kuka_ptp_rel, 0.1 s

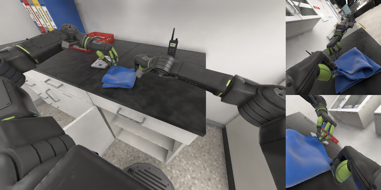R joints 95 -2 -90 77 -125 29 -136, 516 273 909, 27 46 -84, 43 73 54, 0, tips 21 44 80, 17 48 124, 6 43 75, -10 40 66, -22 39 60. L joints -49 106 55 75 156 -76 -73, 469 385 944, 15 -38 -91, -35 84 -40, 0, tips 15 -36 125, 21 -51 126, 4 -50 125, -13 -47 122, -28 -48 109. Torso joints 224. Camera 95 38 1196, 64 30 -71, 42 -91 0

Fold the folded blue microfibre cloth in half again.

R: GRIP(0.4)
L: PTP_REL {A1 -0.29, A2 -0.07, A3 -0.08, A4 -0.03, A5 0.08, A6 0.11, A7 -0.36}
